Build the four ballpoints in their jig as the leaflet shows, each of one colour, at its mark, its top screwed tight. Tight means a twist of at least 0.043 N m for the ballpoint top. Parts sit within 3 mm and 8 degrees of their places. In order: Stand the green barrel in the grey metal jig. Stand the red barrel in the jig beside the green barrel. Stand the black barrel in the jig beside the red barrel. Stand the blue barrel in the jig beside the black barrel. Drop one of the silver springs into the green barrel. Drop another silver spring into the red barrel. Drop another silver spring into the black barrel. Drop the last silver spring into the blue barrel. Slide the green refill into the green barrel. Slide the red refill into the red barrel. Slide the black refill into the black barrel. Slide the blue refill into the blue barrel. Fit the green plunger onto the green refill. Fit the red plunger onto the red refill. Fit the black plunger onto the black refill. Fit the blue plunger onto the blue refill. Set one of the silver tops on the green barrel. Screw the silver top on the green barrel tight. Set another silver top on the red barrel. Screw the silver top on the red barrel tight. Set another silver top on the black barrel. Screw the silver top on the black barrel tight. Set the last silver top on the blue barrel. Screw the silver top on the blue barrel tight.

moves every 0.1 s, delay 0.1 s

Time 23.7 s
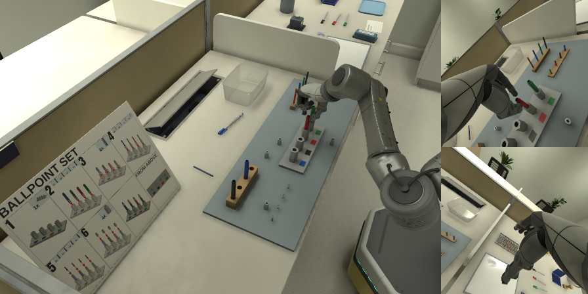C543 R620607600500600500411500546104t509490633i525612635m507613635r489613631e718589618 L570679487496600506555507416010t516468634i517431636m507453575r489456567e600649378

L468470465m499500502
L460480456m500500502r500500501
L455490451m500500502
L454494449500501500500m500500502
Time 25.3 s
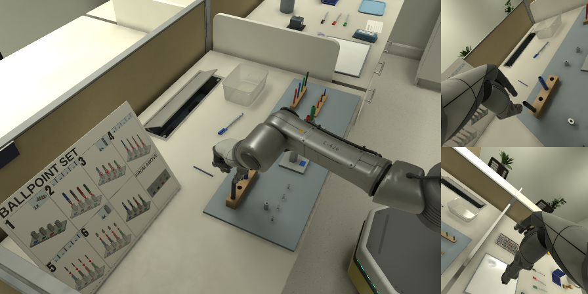C543 R620607600500600500411500546104t509490633i525612635m507613635r489613631e718589618 L508677421497600506554507416010t515468634i516431636m507453580r489456571e600620356

hold
hold
hold
L501499500
hold
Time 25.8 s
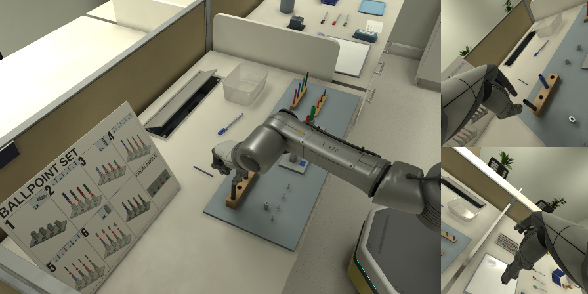C543 R620607600500600500411500546104t509490633i525612635m507613635r489613631e718589618 L508677420496600505554507416010t515468634i516431636m507453580r489456571e600621357

L501498501
hold
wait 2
L506509503
L509518505
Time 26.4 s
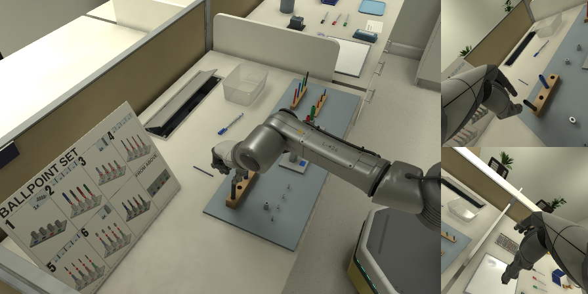C543 R620607600500600500411500546104t509490633i525612635m507613635r489613631e718589618 L508677421496600505554507416010t515468634i516431636m507453580r489456571e599621357

L508524504
L503521501t500499500i500503500
L501514500t501496500i501506500
L501505500i501506500
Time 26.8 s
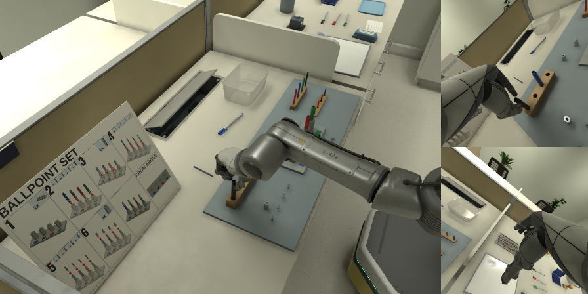C543 R620607600500600500411500546104t509490633i525612635m507613635r489613631e718589618 L510684422496600505554507416010t515468634i516431636m507453580r489456571e601625357

Lt501496500i501506500
Lt500497500i500506500
Lt500497501i500506500
Lt500497499i500505498
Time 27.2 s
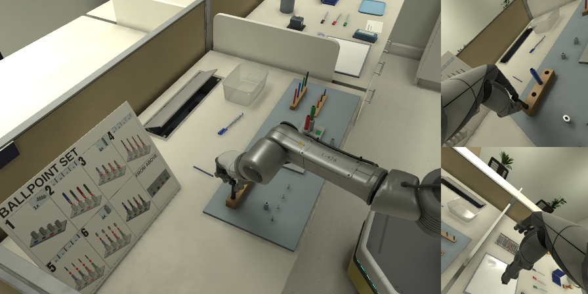C543 R620607600500600500411500546104t509490633i525612635m507613635r489613631e718589618 L510687422496600506554507416002t516464634i517438636m507453580r489456571e601626357

L501498499t501490496i502510495m500500497r500500498
L501490499t502483494i503516493r500500497
L501479500t502482494m500500496r500500497
L501465501t502483494m500500497r500500497
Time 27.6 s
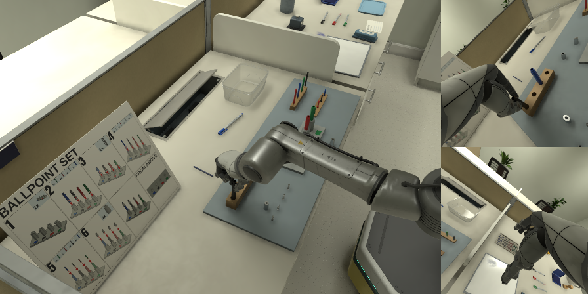C543 R620607600500600500411500546104t509490633i525612635m507613635r489613631e718589618 L510687422497600505554506416001t516464634i517440635m507453578r489456570e601625357

L504455503t501484495m500500497r500500497e497477495
L513450512t501484495m500500497r500500497e499472492
L524452523t501484495m500500497r500499497e502476491
L535463534t501484495m500500497r500499497
